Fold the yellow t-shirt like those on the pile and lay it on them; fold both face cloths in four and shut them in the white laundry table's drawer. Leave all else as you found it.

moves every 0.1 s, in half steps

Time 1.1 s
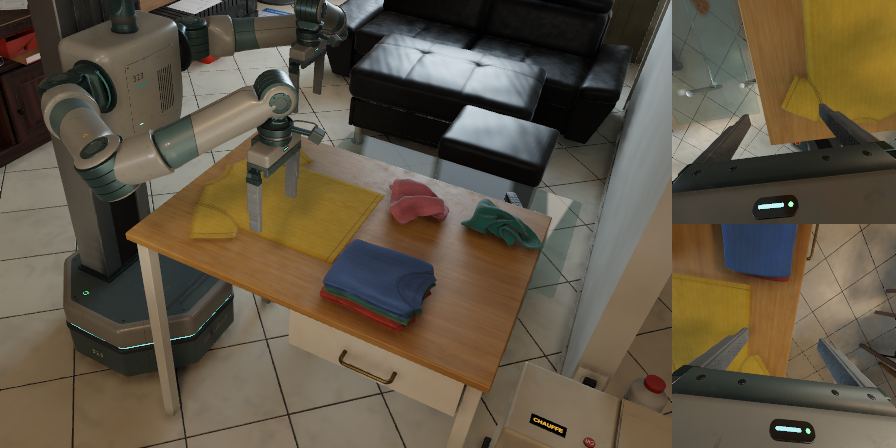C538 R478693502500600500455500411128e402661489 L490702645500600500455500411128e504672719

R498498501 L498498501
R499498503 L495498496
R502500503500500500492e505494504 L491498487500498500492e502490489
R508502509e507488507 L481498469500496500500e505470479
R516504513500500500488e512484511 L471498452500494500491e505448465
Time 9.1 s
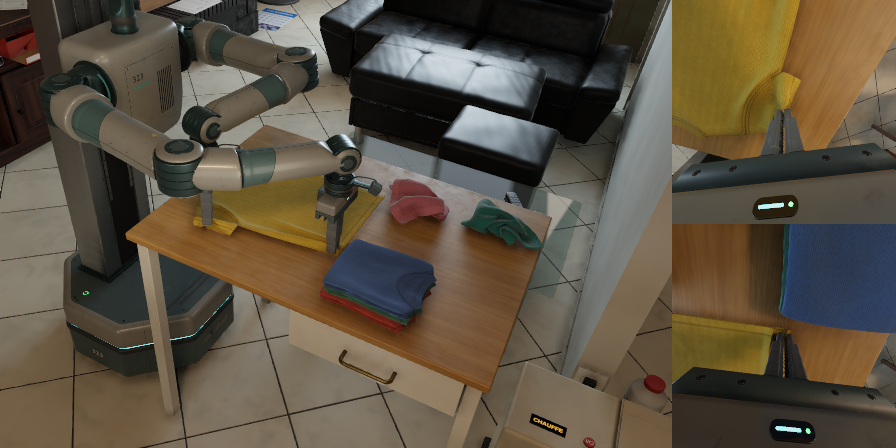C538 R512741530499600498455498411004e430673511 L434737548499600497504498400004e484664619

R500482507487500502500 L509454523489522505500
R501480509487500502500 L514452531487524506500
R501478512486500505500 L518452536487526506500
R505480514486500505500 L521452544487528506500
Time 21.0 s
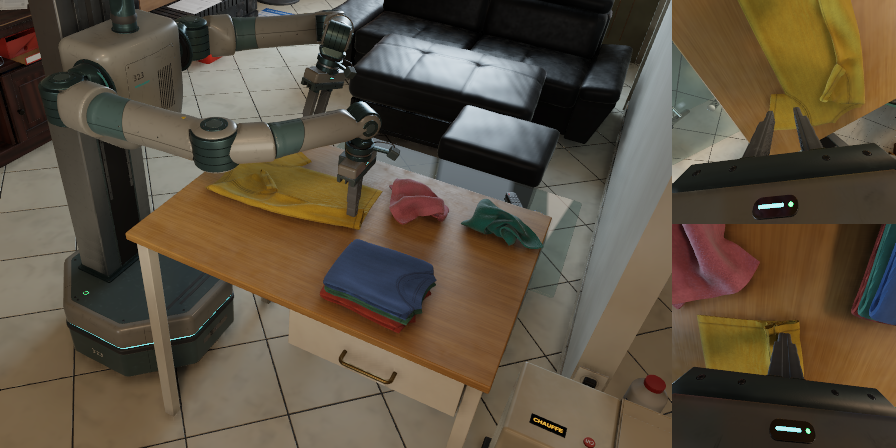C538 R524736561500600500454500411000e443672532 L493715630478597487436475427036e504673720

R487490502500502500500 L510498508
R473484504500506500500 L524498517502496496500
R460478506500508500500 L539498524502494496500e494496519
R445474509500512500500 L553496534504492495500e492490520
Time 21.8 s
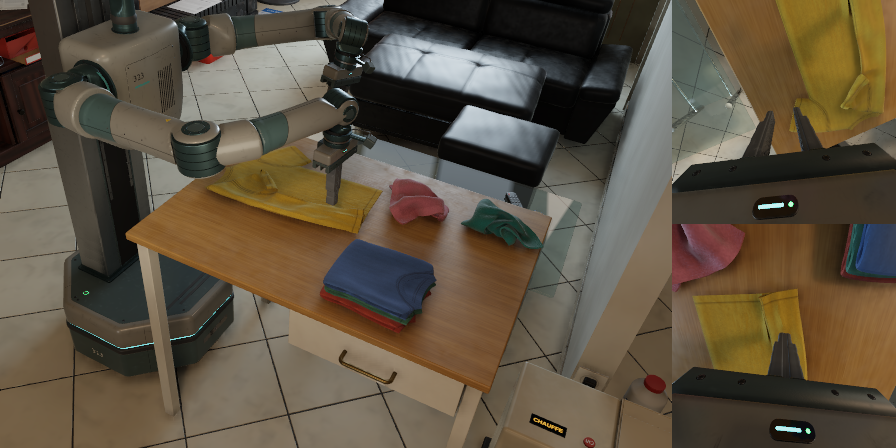C538 R509729564500600500444500417000e437668521 L509715639484598489440482422036e502672726

R406470526503522501500 L579500526509488489500
R402474531503522501500 L575498517509488489500
R402478534501522502500 L569498508509488489500
R402482538501522502500 L563496496508488490500
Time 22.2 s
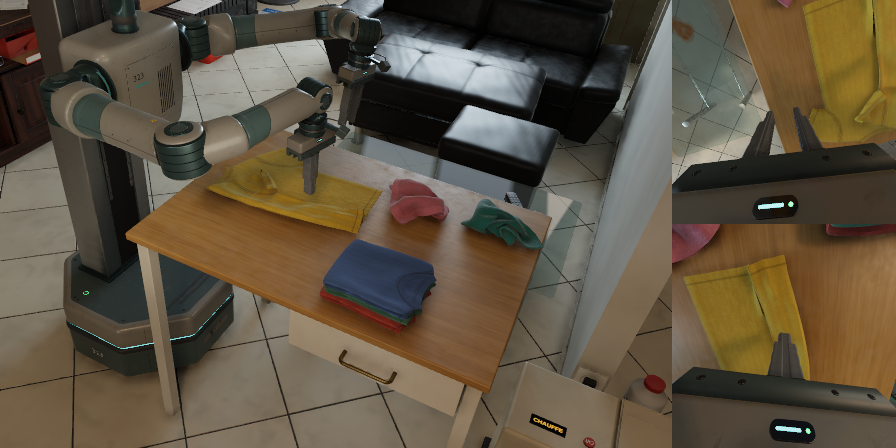C538 R494725569501600500434500425000e430665513 L521715642490599493445489417036e502671724

R405490541501522502500 L557498485508488490500
R401498547501522502500 L554500472506490491500
R395508553501524502500 L548502464506492491500
R388516556501524502500 L544504458504492492500
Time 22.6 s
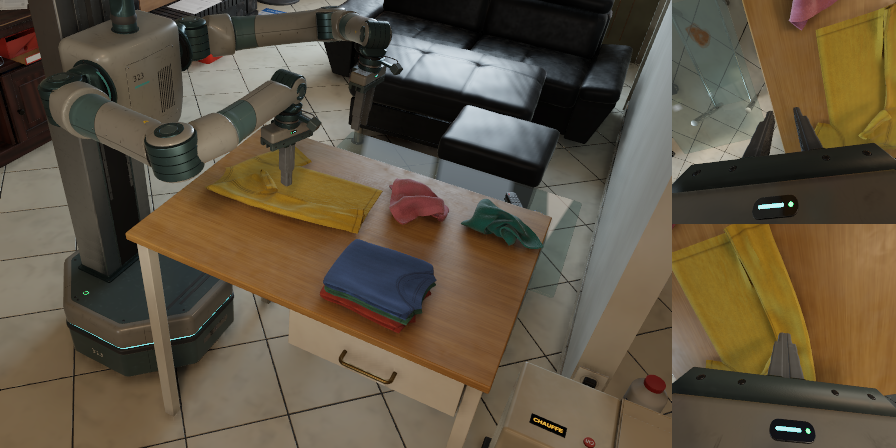C538 R479725576501600500425501434000e427664509 L530715638494600496449494414036e504670718

R384520558501524502500e493500493 L538504449504494492500
R387524558501522502500 L536504443504494492500
R395524556501522502500 L534504437504494492500
R410524550501522502500 L535504435503492493500
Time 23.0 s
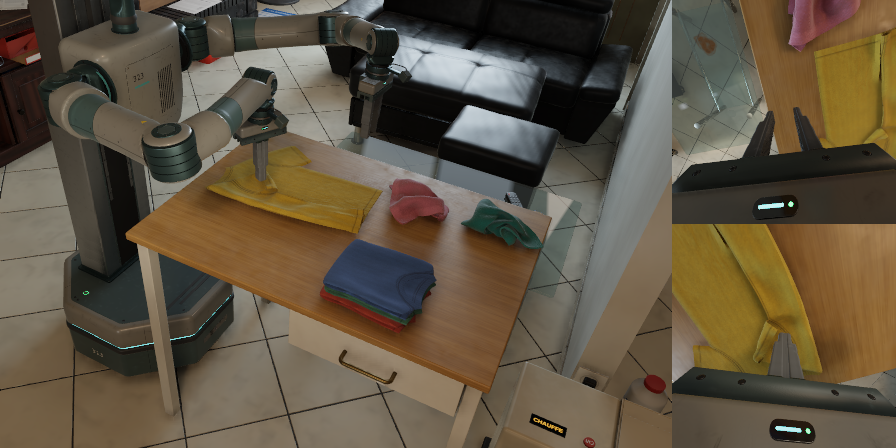C538 R462729585501600500417501444000e426663508 L536716629497600499452498412036e507669708

R429524542501522502500 L534504430503492493500
R453524530502518503500 L532504427
R472526519501514502500 L528504425501496494500
R488526511 L524508425
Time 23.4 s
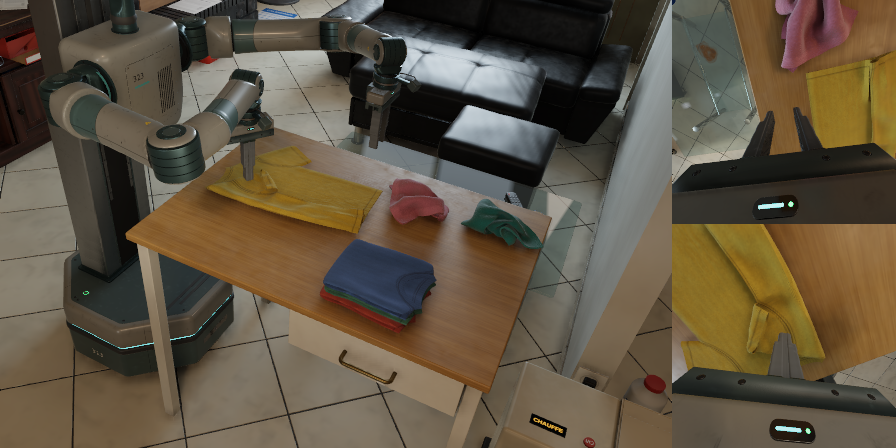C538 R454733590500600500412500452000e428665509 L541717617499600500455500411036e508669695

R495526506 L518512427
R501524504 L512512433
R502522503 L508510441
R504518502 L507506457
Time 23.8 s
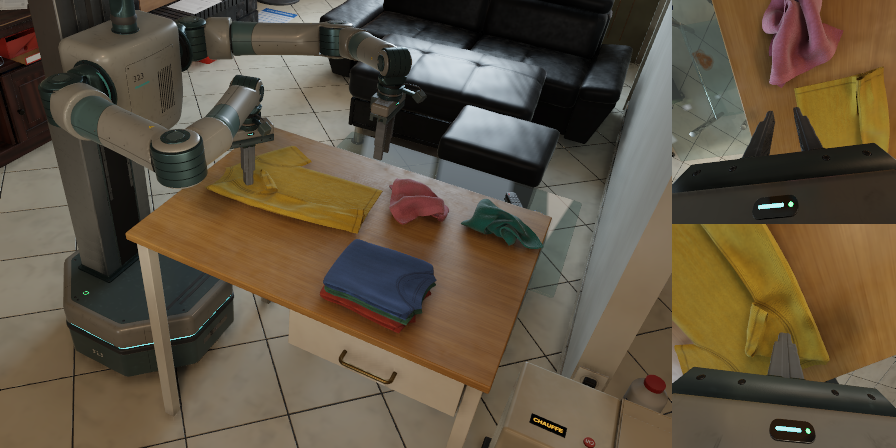C538 R454737590500600500412500453000e429668510 L544719607500600500455500411036e509669684

R504512502 L504504471
R504508502 L503500483
R504504502
R505502504
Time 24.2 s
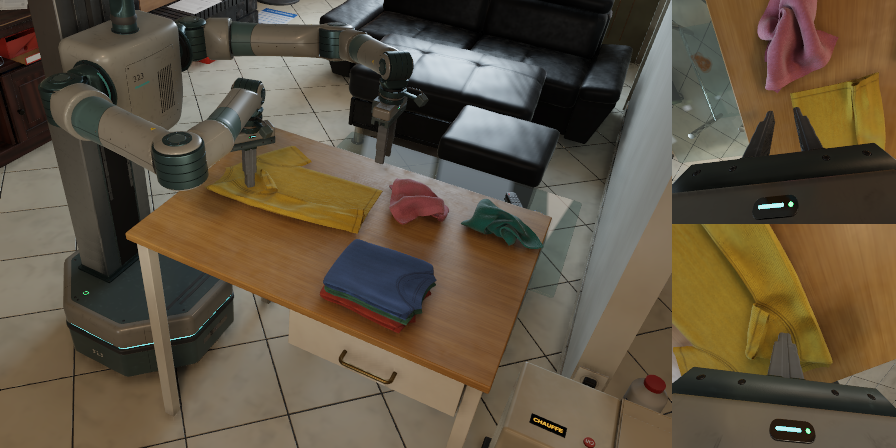C538 R455738591500600500412500453000e429669510 L545720604500600500455500411036e509669680

R511502505
R515502507 L497498499
R518504509
R524502513
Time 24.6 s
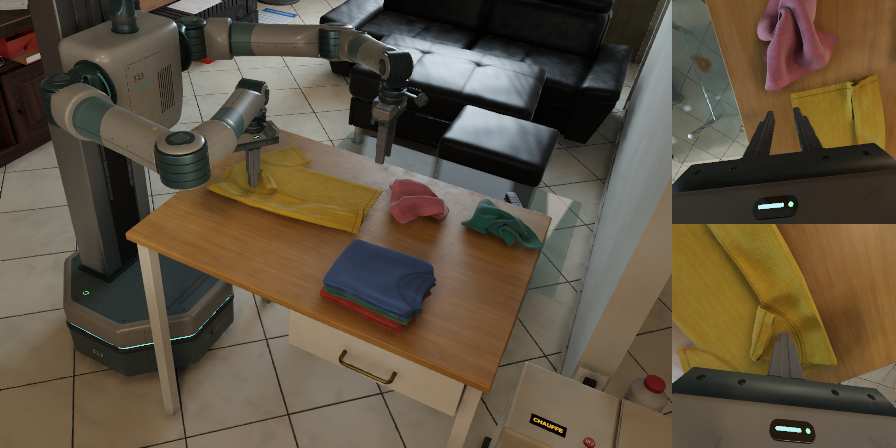C538 R458739592500600500412500453000e430670512 L545720604500600500455500411036e509669680

R529502514
R532498519
R536498521
R538496523
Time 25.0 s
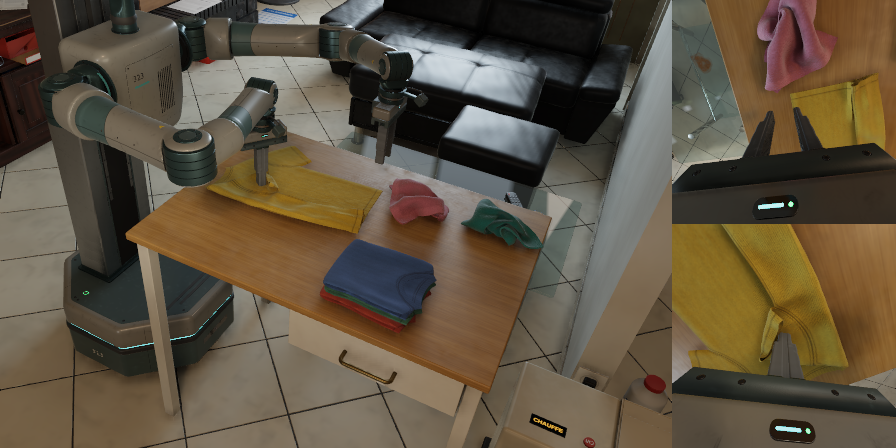C538 R463739595500600500412500453000e433670515 L545720604500600500455500411036e509669680

R539498522
R536498521
R532500519
R531500517
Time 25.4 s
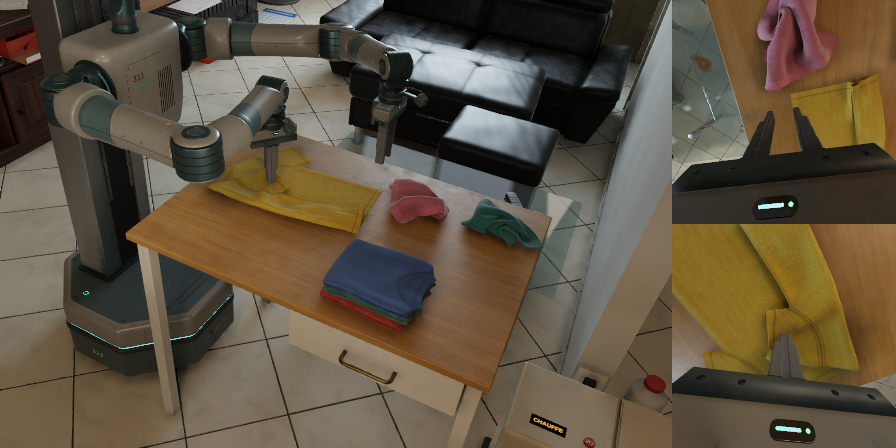C538 R469739598500600500412500453000e436670520 L545720604500600500455500411036e509669680

R530498516
R532494514
R529488514e513488523
R528474512e510482518
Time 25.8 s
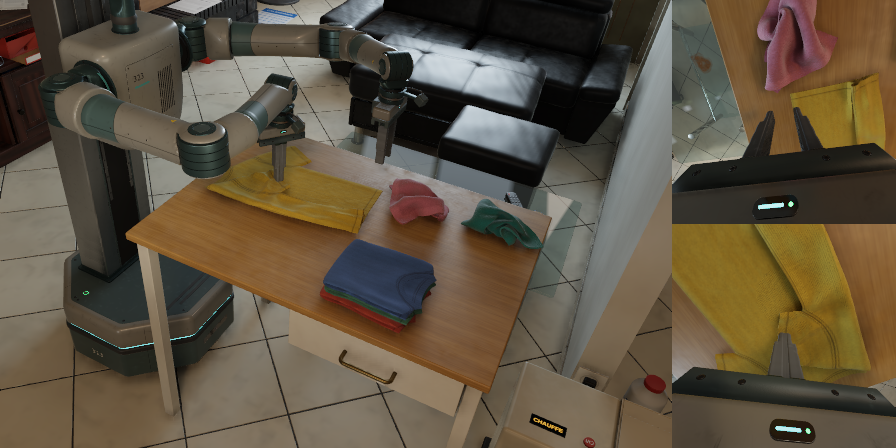C538 R475738600500600500412500453000e439670523 L545720604500600500455500411036e509669680

R524464510
R522458511
R518460512500500500514
R516466516500500500508
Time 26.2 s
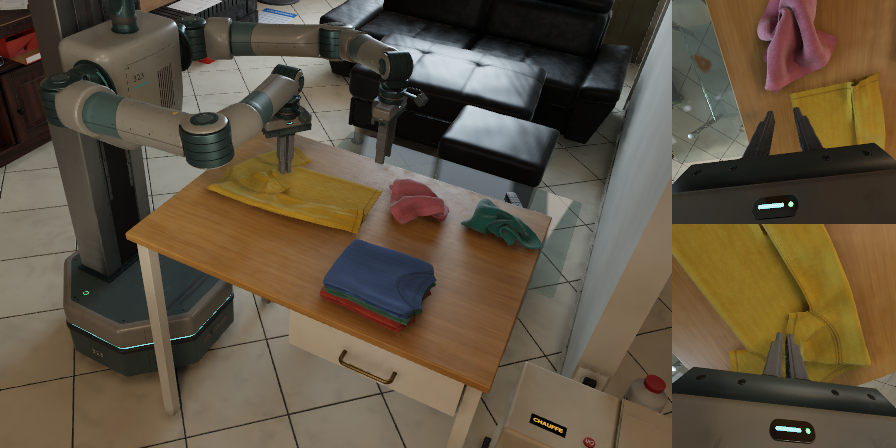C538 R478733602500600500412500453012e440666526 L545720604500600500455500411036e509669680

R512470521500500500506
R510472525
R507474527502498499508
R505474528
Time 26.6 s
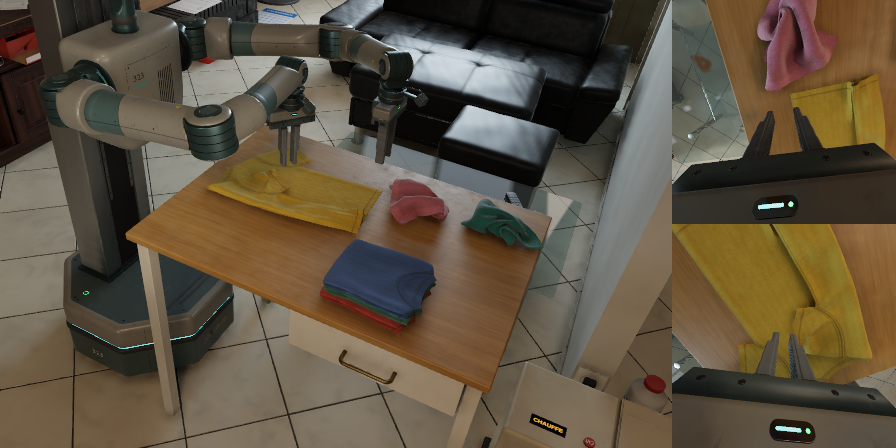C538 R480728606500600500412500452019e442663530 L545720604500600500455500411036e509669680

R503476529502498499505
R501478533500498500500
R499480534500498500505
R498482536
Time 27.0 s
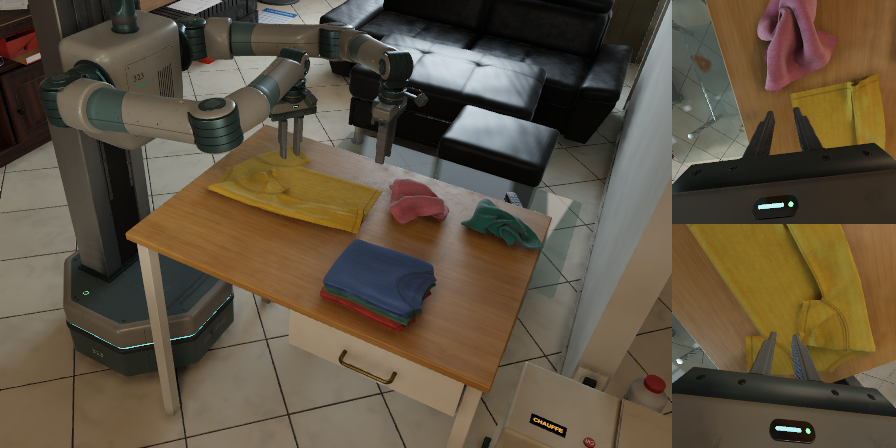C538 R481725611500600500413500451029e444662534 L545720604500600500455500411036e509669680

R496482537500498500500
R493484536
R492486535
R492488527500498500500
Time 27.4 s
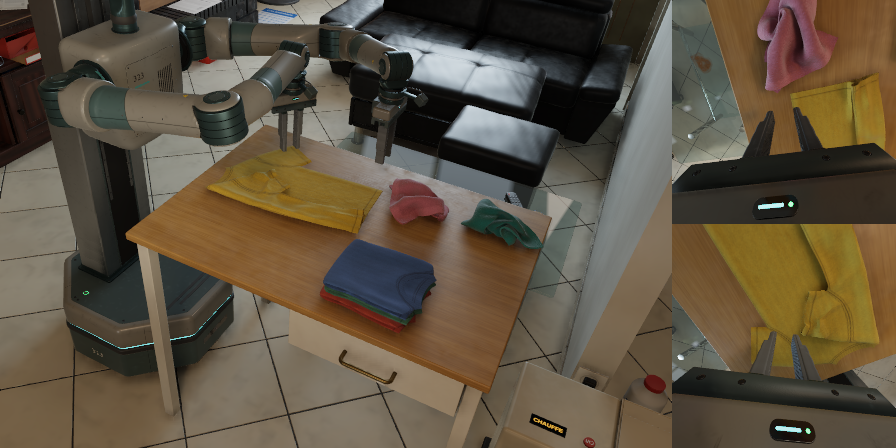C538 R480723617500600500413500451029e446660539 L545720604500600500455500411036e509669680

R493490522500498500507
R494492516
R495494511
R496496505
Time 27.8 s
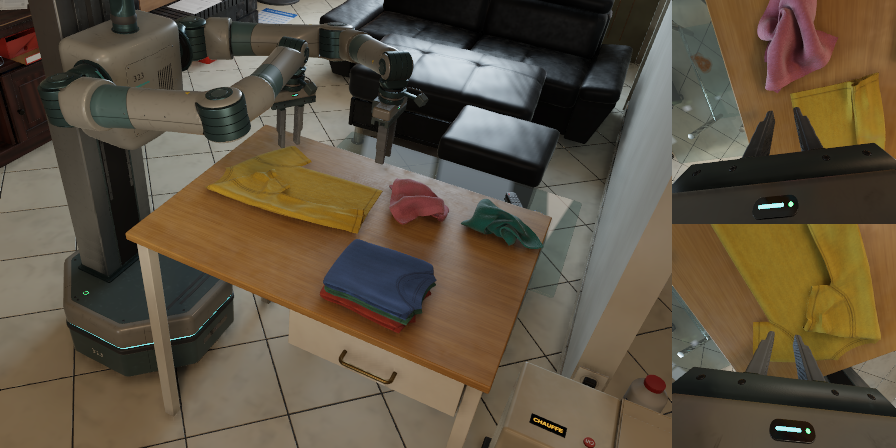C538 R480722620499600500413500450036e447659542 L545720604500600500455500411036e509669680

hold
hold
R494498492502498499500 L496500498
R494498480503496498500 L495502496
R490498461505494497500 L493506493500498500500
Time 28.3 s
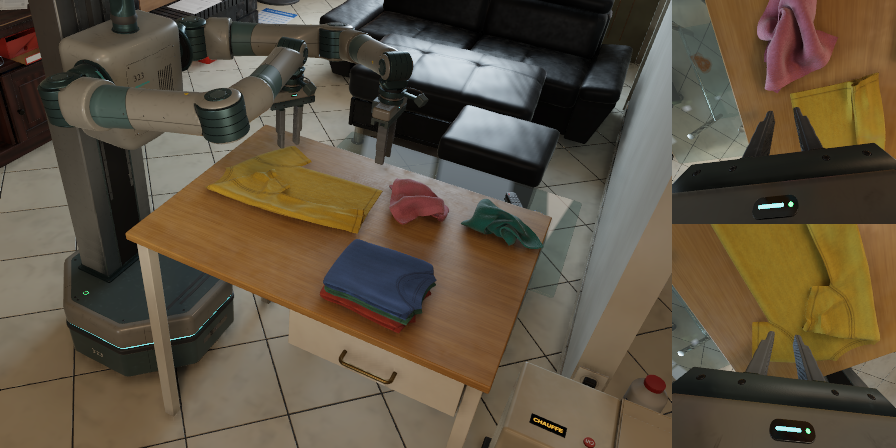C538 R479722618500600501414501449036e446659541 L545720604500600499455500411036e509669680

R488496440505490497493 L490510490
R486496420507486495500 L488516486502496499500
R487496404508482494491 L485520486502496499500
R493498391508480494500 L485522486500496500500
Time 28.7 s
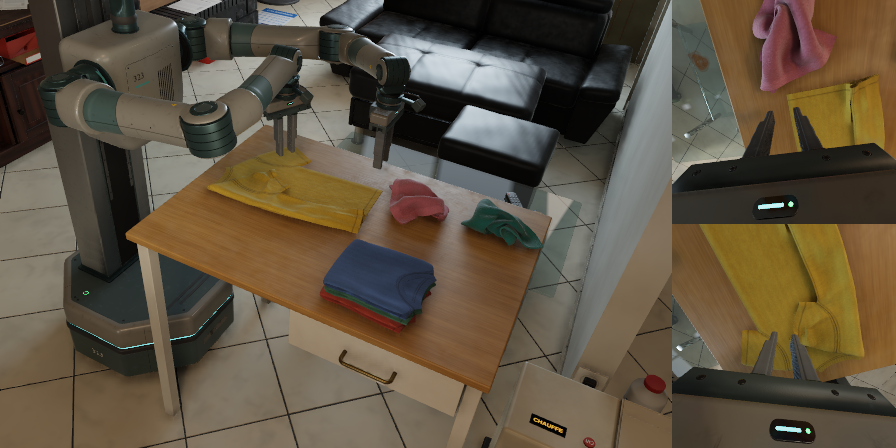C538 R478722606503600505418505443025e441661529 L543723602501600500457500410036e509670679

R500496384510478493495 L487522485500496500500
R506498386510476493500 L490522485500494500500
R513498392510476493496 L491524487500494500500
R525500403510476493500 L490524490500494500500
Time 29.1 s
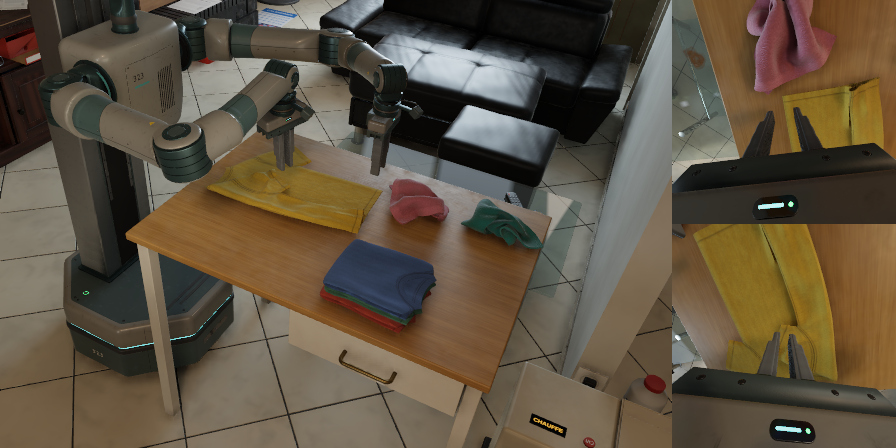C538 R479721588505599511427512433016e430665512 L542727600501600500459500409036e509672677

R536500415510476493500 L492522491500496500496
R548504425512476492500e464526459 L493518493500496500500
R560506432510476490494 L494516495
R571508434509476489500 L495514496
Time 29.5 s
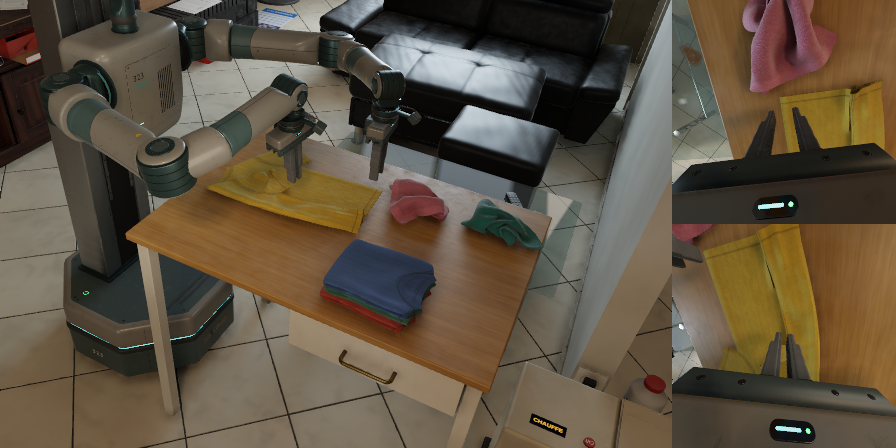C538 R487722576507598519437519425010e424670504 L541730598500600500461500408032e509674677

R583512433509476489500 L495514496
R592518432508476487500 L496512498
R597526433508476487500 L498512497
R597534436510476486500 L498512497
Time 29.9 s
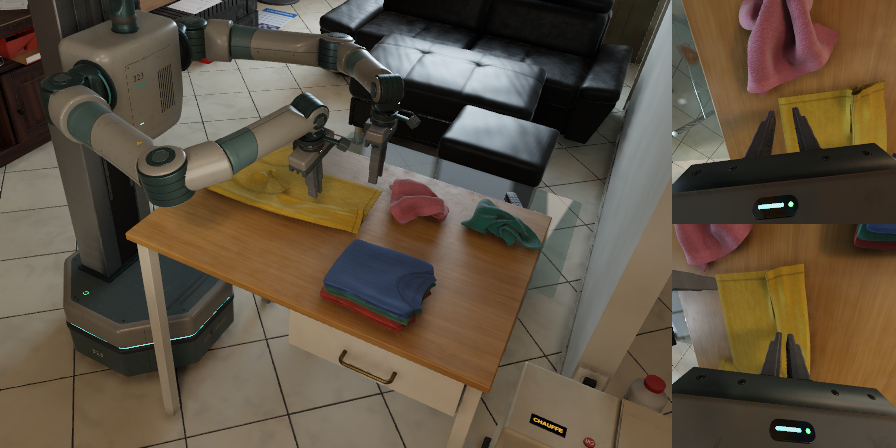C538 R502725565510596525449526418010e423674504 L541733598500600500461500408032e509675676

R592538439510476486490 L499514498
R583540445508478487500 L497516499
R576536455506480488500 L497518499
R568534475 L498520501
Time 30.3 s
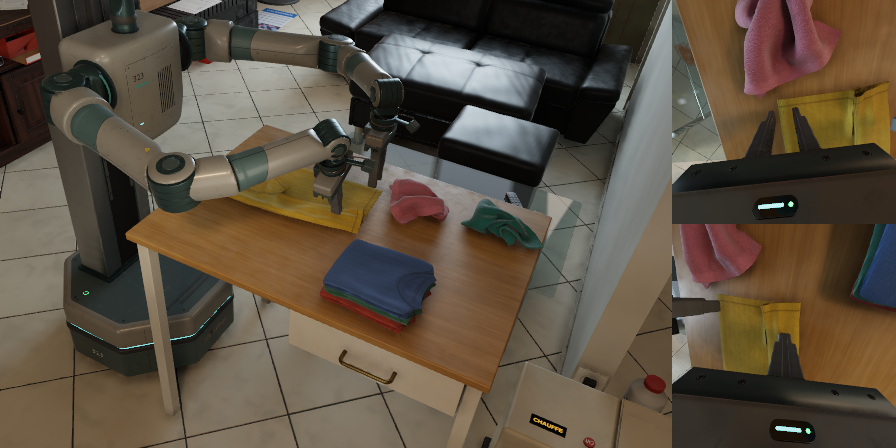C538 R515732556512594531461534414000e426680507 L540736597500600500461500408032e509677676

R561532490 L498520501
R546528503 L498518501
R532522504499500498500 L498516501
R518518505 L498516501
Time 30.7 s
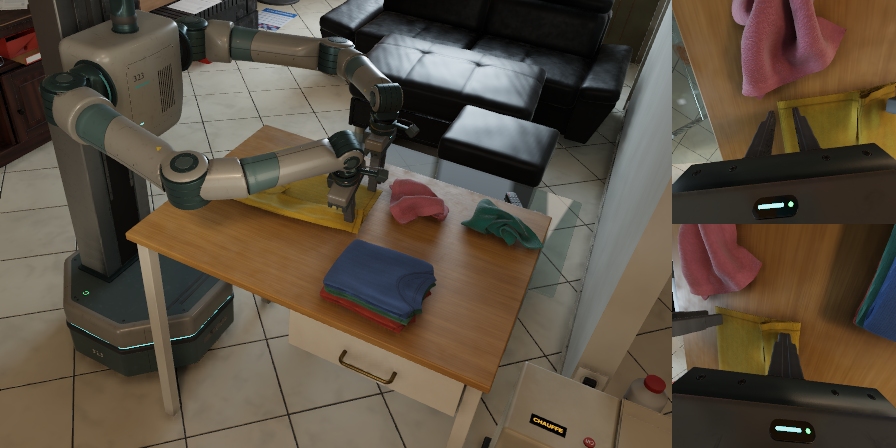C538 R523736556513594532463534414000e431683513 L541739598500600500461500408032e509679676

R509516503 L497516499
R502518503 L498516501
R499518503 L498514501
R497514499 L498510501
